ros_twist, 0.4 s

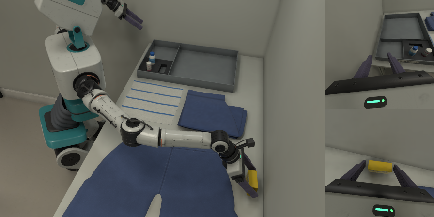R 502 -799 43, 50 -34 -80, -57 -82 0, 106. L 499 317 172, 70 -32 -64, -43 -90 -1, 60. Base. Camera -79 -1203 1009, 31 65 -69, 90 -43 1

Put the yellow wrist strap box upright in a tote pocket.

right_twist: {linear: {x: 0.000, y: 0.000, z: 0.000}, angular: {x: 0.00, y: 0.00, z: 0.00}}
right_gripper: {position: 0.096}
left_twist: {linear: {x: 0.000, y: 0.000, z: 0.000}, angular: {x: 0.00, y: 0.00, z: 0.00}}
left_gripper: {position: 0.060}
cmd_vel: {linear: {x: 0.000, y: 0.000}, angular: {z: 0.000}}
